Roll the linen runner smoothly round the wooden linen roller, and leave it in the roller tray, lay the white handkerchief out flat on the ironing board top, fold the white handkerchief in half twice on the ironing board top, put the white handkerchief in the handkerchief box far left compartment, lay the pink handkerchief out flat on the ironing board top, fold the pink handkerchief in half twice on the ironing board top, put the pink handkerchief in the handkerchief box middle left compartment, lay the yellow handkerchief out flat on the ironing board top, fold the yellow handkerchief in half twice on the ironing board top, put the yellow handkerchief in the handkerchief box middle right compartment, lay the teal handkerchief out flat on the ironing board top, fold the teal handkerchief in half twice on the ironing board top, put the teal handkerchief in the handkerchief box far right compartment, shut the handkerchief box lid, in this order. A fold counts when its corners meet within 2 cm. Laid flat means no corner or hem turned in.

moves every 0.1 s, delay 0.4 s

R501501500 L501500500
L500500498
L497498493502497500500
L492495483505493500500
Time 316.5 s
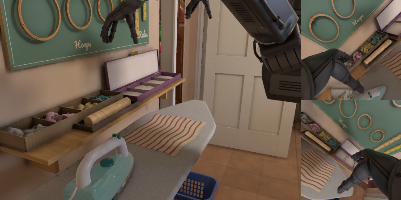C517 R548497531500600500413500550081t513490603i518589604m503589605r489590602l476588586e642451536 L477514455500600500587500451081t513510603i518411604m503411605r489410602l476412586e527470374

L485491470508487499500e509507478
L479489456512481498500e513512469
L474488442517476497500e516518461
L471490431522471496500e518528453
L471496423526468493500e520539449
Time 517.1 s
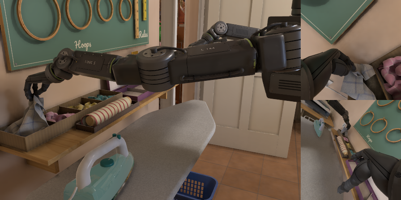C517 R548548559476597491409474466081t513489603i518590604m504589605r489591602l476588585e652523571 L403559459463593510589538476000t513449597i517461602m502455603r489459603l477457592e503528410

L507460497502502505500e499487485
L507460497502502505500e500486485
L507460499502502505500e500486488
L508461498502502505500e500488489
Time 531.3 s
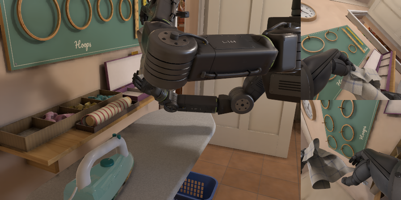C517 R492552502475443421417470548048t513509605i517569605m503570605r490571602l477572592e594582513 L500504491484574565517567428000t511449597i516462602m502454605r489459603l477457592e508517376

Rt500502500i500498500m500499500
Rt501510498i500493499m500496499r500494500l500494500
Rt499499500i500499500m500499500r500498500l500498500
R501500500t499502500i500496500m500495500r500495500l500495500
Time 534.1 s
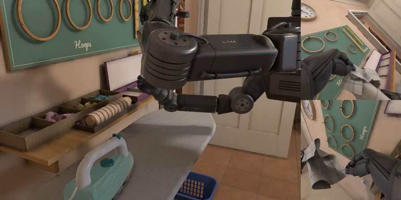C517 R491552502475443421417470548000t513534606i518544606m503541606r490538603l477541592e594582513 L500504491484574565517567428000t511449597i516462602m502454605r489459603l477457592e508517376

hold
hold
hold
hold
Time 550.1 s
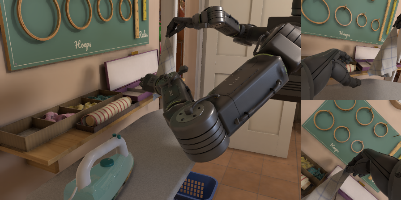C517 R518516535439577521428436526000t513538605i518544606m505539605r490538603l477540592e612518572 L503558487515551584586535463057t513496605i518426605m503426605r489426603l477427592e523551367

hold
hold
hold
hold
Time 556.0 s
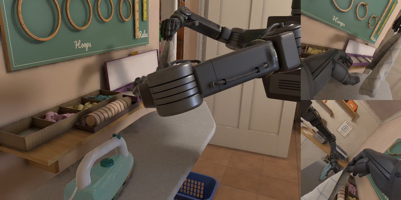C517 R518518523476582448465443426000t512538605i518543606m505540606r490538603l477540592e603523568 L498560492549538579581515443044t513489605i518432605m503432605r489431603l477430592e511531374

hold
hold
hold
hold
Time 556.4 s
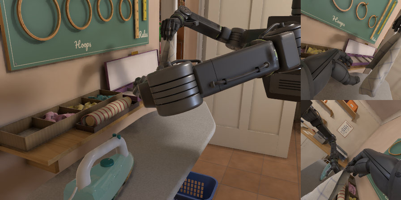C517 R518518523476582448465443426000t512538605i518543606m505540606r490538603l477540592e602523568 L499560492549538579580515443044t513489605i518432605m503432605r489431603l477430592e511531374

hold
hold
hold
hold
hold
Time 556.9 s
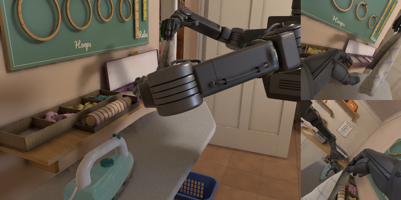C517 R518518523476582448465443426000t512538605i518543606m505540606r490538603l477540592e603523568 L499560492549538579580515443044t513489605i518432605m503432605r489431603l477430592e511531374

hold
hold
hold
hold
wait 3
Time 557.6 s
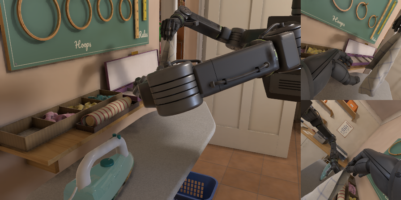C517 R518518523476582448465443426000t512538605i518543606m505540606r490538603l477540592e603523568 L499560492549538579580515443044t513489605i518432605m503432605r489431603l477430592e511531374

hold
hold
hold
hold
hold
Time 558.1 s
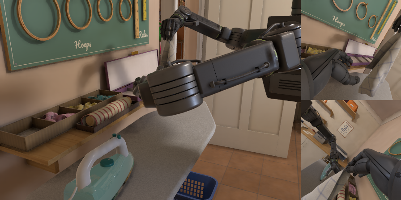C517 R518518523476582448465443426000t512538605i518543606m505540606r490538603l477540592e603523568 L499560492549538579580515443044t513489605i518432605m503432605r489431603l477430592e511531374

hold
hold
hold
hold
hold
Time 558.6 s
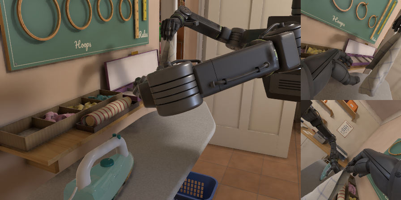C517 R518518523476582448465443426000t512538605i518543606m505540606r490538603l477540592e603523568 L499560492549538579580515443044t513489605i518432605m503432605r489431603l477430592e511531374

L500501510501500499500i500501500m500501500r500501500l500501500
L499501520501501498500m500501500r500502500
L498502530502501497500t500494500i500503500m500501500
L498502534502501497500t500498500i500502500m500502500l500501500
L498502533503500496500t500494500i500503500
L499502531t500501500i500501500m500501500r500501500l500502500
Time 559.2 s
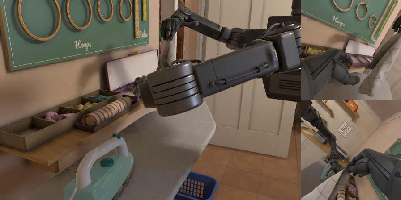C517 R518518523476582448465443426000t512538605i518543606m505540606r490538603l477540592e603523568 L499560493549538579580515443044t513489605i518432605m503432605r489432603l477431592e510532376

L502503530503500497500m500501500l500501500
L505504530503500497500t500502500m500501500r500502500l500501500
L508505529503500496500
L510505528t500499500i500501500l500501500
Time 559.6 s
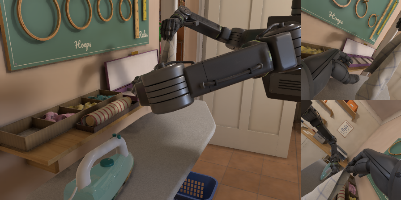C517 R518518523476582448465443426000t512538605i518543606m505540606r490538603l477540592e603523568 L498561502551535579580514442039t513485605i518435605m503434605r489433603l477431591e508534383

L512504526502500498500m500501500
L514504525l500501500
L516505524
L517507523t500499500r500501499l500501500
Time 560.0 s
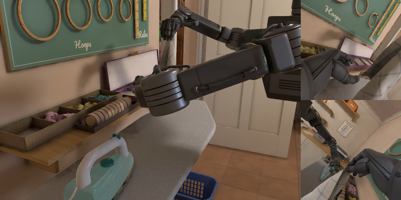C517 R518518523476582448465443426000t512538605i518543606m505540606r490538603l477540592e603523568 L498562511553530579580512442039t513486605i518435605m503435605r489435603l477433591e507538391

L518508522
L518508521
L514506515
hold
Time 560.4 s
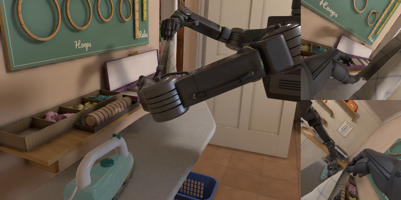C517 R518518523476582448465443426000t512538605i518543606m505540606r490538603l477540592e603523568 L502563519553528580580512442037t513485605i518436605m504436605r489435603l477434591e508544398

hold
hold
hold
hold
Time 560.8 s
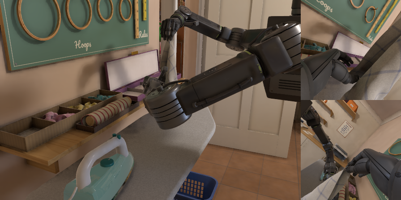C517 R518518523476582448465443426000t512538605i518543606m505540606r490538603l477540592e603523568 L507565526553528580581512442036t513485605i518436605m504436605r489436602l477434591e511551404

hold
hold
hold
hold
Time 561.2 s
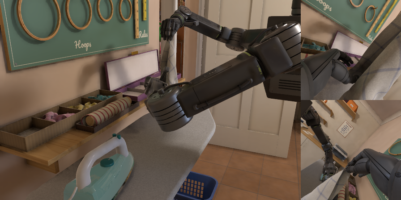C517 R518518523476582448465443426000t512538605i518543606m505540606r490538603l477540592e603523568 L508565527553528580581512442036t513485605i518436605m504436605r489436602l477434591e511552405

hold
hold
hold
hold
hold
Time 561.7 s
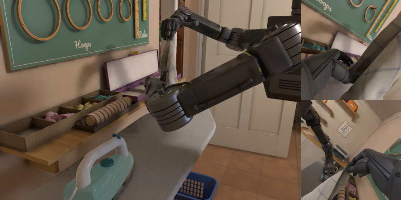C517 R518518523476582448465443426000t512538605i518543606m505540606r490538603l477540592e603523568 L508565527553528580581512442036t513485605i518436605m504436605r489436602l477434591e511552405

hold
hold
hold
hold
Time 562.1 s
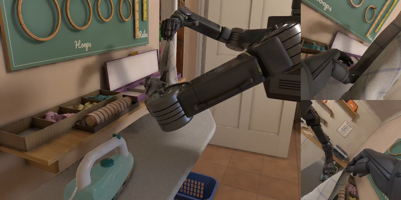C517 R518518523476582448465443426000t512538605i518543606m505540606r490538603l477540592e603523568 L508565527553528580581512442036t513485605i518436605m504436605r489436602l477434591e511552405

hold
hold
hold
hold
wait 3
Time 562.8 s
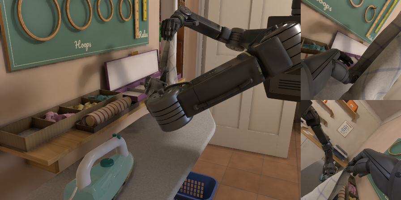C517 R518518523476582448465443426000t512538605i518543606m505540606r490538603l477540592e603523568 L508565527553528580581512442036t513485605i518436605m504436605r489436602l477434591e511552405

hold
hold
hold
hold
hold
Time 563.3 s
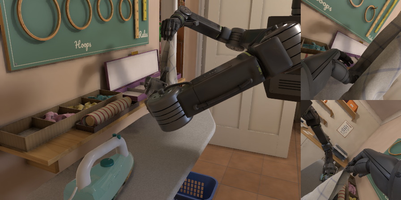C517 R518518523476582448465443426000t512538605i518543606m505540606r490538603l477540592e603523568 L508565527553528580581512442036t513485605i518436605m504436605r489436602l477434591e511552405

hold
hold
hold
hold
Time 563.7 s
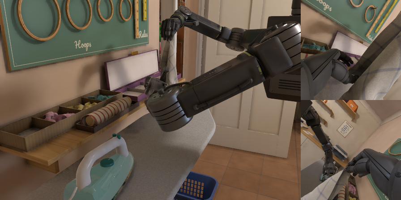C517 R518518523476582448465443426000t512538605i518543606m505540606r490538603l477540592e603523568 L508565527553528580581512442036t513485605i518436605m504436605r489436602l477434591e511552405

hold
hold
hold
hold
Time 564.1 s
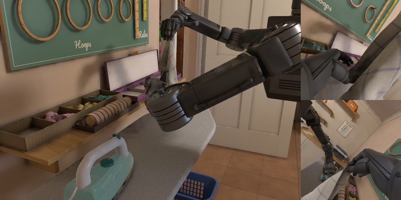C517 R518518523476582448465443426000t512538605i518543606m505540606r490538603l477540592e603523568 L508565527553528580581512442036t513485605i518436605m504436605r489436602l477434591e511552405

hold
hold
hold
hold
hold
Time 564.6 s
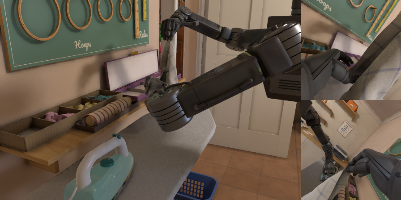C517 R518518523476582448465443426000t512538605i518543606m505540606r490538603l477540592e603523568 L508565527553528580581512442036t513485605i518436605m504436605r489436602l477434591e511552405

hold
Lt500499500l500502500
Li500502500m500502500r500504500l500505500
L502500499t500493499i500504500r500505500l500505500
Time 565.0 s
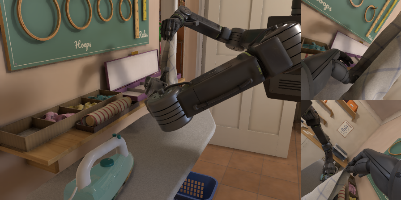C517 R518518523476582448465443426000t512538605i518543606m505540606r490538603l477540592e603523568 L508565527553528580581512442036t513485605i518436605m504436605r489436602l477434591e511552405

L503500498t500498500i500502500m500502500r500501500l500502500
L504499498t500493500i500506500m500507500r500504500l500505500
Lt500491500i500511500m500512500r500509500l500505500
L504499499t500494499i500504500m500502500r500505500l500504500
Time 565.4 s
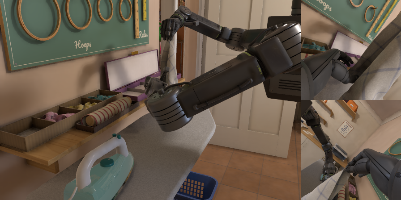C517 R518518523476582448465443426000t512538605i518543606m505540606r490538603l477540592e603523568 L508565527553528580581512442035t513484605i518437605m504437605r489438602l477437591e511552405

Lt501484495i500509497m500503498r500506500l500505500
L503499500t500498500i500504500m500504500r500502500
Lm500504500r500504500l500505500
Lt499503502i500501501m500503501r500504500l500504500
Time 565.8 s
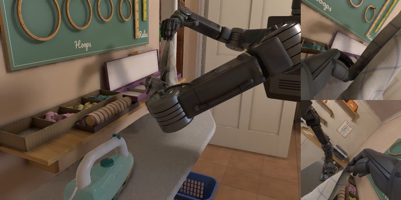C517 R518518523476582448465443426000t512538605i518543606m505540606r490538603l477540592e603523568 L509565526553528580581512442017t513475605i518446606m504446605r489445602l477443591e512553404

Lt500499501i500505500m500505500r500504500l500504500
Lt500497500i500505500r500504500l500504500
Lt500496500i500505500m500505500r500504500l500504500
Lt500496500i500505500m500505500r500505500l500505500
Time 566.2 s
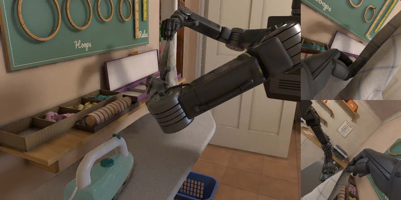C517 R518518523476582448465443426000t512538605i518543606m505540606r490538603l477540592e603523568 L509565527553528580581512442009t513471604i518450605m504448605r489449602l477448591e512553404

Lt500496500m500505500r500505500l500504500
Lt500496500i500506499m500505500r500505500l500505500
Lt500495500i500506498m500505500r500505500l500505500
Lt500494499m500505499r500504500
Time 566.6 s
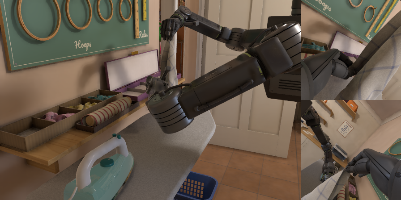C517 R518518523476582448465443426000t512538605i518543606m505540606r490538603l477540592e603523568 L509565527553528580581512442001t513468604i518455606m504453605r489454602l477453592e512553404

Lt500491497m500503498
Lt502479492i498512495m501506497
Lt503470485i497517492m501508495
Lt504469483i496518491m501509495
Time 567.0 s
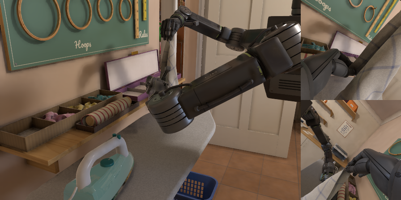C517 R518518523476582448465443426000t512538605i518543606m505540606r490538603l477540592e603523568 L509565527553528580581512442000t513468606i519457606m503458606r489460602l477458592e512553404

Lt504470483i496518491m500510494
hold
Lt503470484
Lm498510495
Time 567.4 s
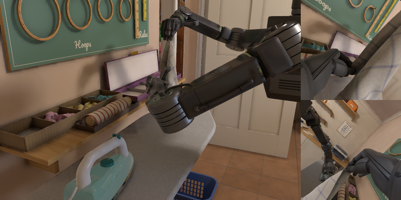C517 R518518523476582448465443426000t512538605i518543606m505540606r490538603l477540592e603523568 L509565527553528580581512442000t513464605i519458606m504459606r489462602l477460592e512553404

hold
hold
hold
hold
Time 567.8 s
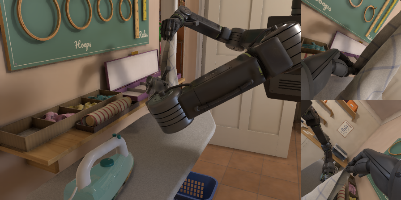C517 R518518523476582448465443426000t512538605i518543606m505540606r490538603l477540592e603523568 L509565527553528580581512442000t515465605i518458606m506459606r489462602l477460592e512553404

hold
hold
hold
hold
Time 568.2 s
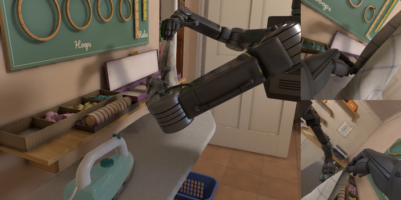C517 R518518523476582448465443426000t512538605i518543606m505540606r490538603l477540592e603523568 L509565527553528580581512442000t515463604i518457606m503465603r489462602l477460592e512553404

hold
hold
hold
hold
hold
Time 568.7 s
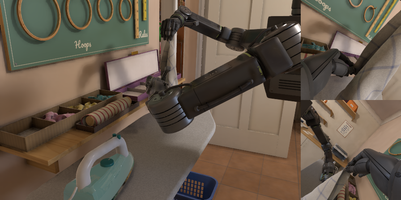C517 R518518523476582448465443426000t512538605i518543606m505540606r490538603l477540592e603523568 L509565527553528580581512442000t515463604i518457606m503465603r489462602l477460592e512553404

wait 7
R500505503500505500500 L496500494497499504500
R498508506500511499500 L492499490494498508500
R497512509501515498500 L487497486491498511500
R497513510501517498500 L486496484490497512500
R496514511501518498500 L485496484490497513500
R495515511501519498500 L485497483490497513500
R495516512501519498500 L486496484490497514500
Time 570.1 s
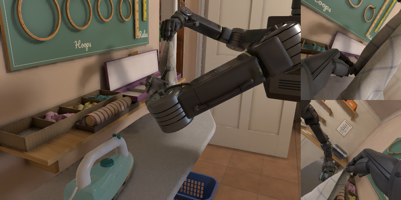C517 R518519524474582449462443427000t512538605i518543606m505540606r490538603l477540592e604524569 L508565526552531580581513442000t515463604i518457606m503465603r489462602l477460592e512552403

R495517512501519498500e519495506 L487497484489497514500
R496516511501519498500e518494505 L487496486489497514500m501503498e492479492
R496516511501519498500 L487496486489497513500i497520490
R496516510501519498500 L487495487490497513500
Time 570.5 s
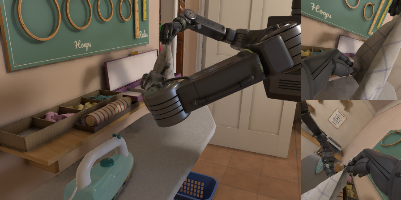C517 R516523528467583455448445435000t512538605i518544606m505540606r490538603l477540592e610524571 L504564521544546577580518443000t515462604i518457606m503465603r489462602l477460592e509547400

R495518508502519498500 L487495487489497513500
R494518507502519498500 L488495488489497514500
R494517506502518498500 L488495489489498514500
R494517506501518498500 L489496489490498514500
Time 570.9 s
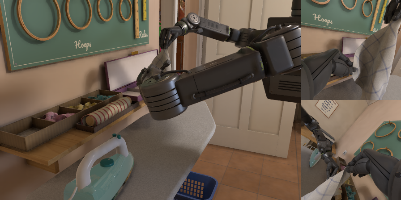C517 R514528532461585463435447446000t512538605i518544606m505539606r490538603l477540592e615523572 L499563516534560572579523444000t515462604i518457606m503465603r489462602l477460592e507541397

R494517505501518498500 L489496490490497513500
R494517504501519498500 L490496490490497513500
R494516504501519498500 L490495491489497514500
R494517504501519498500 L490495491489497514500
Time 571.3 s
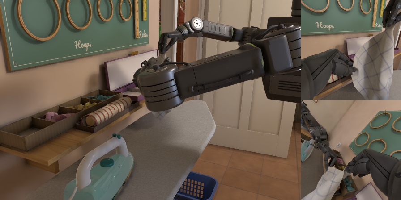C517 R512533535457586473424449460000t512538605i518544606m505539606r490538603l477540592e619521573 L494562513523572566577528443000t515462604i518457606m503465603r489462602l477460592e505536395

R494518505501519498500 L490495492489497514500
R494519505501519498500 L491495492490497513500
R493518505501519498500 L492494493490497514500e497485505
R492517504502519498500 L492493493490497514500e497485505
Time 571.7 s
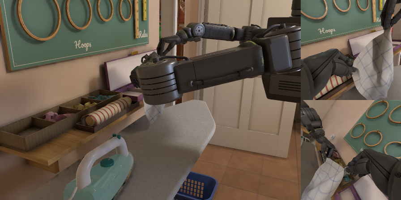C517 R509539537455588482416452475000t512538605i518544606m505540606r490538603l477540592e619519573 L491561510510581558575532442000t515462604i518457606m503465603r489462602l477460592e505532395

R492517504502519498500e485511496 L492493493489497514500
R492518503502519499500e484511495 L491492493489497513500
R493519504501519499500 L491492494489497513500
R493519503501519499500 L492491494489497514500
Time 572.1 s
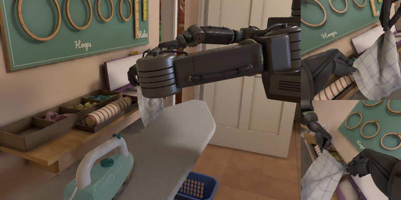C517 R507544539455589492411454491000t512538605i518544606m505540606r490538603l477540592e617522573 L487559507496587549572536441000t515462604i518457606m503465603r489462602l477460592e504528396

R493519503501518498500 L493493495490497513500
R495514502501514499500 L495494496492498510500
R497509502
L499499497
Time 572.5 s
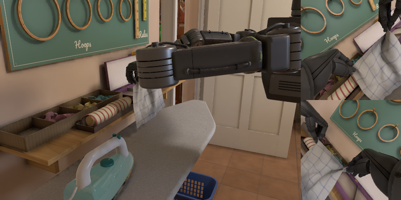C517 R504550541456590502411456508000t513539605i518544606m505539606r490538603l477540592e613525572 L484557505482590539568540439000t515462604i518457606m503465603r489462602l477460592e503524397

hold
hold
hold
hold
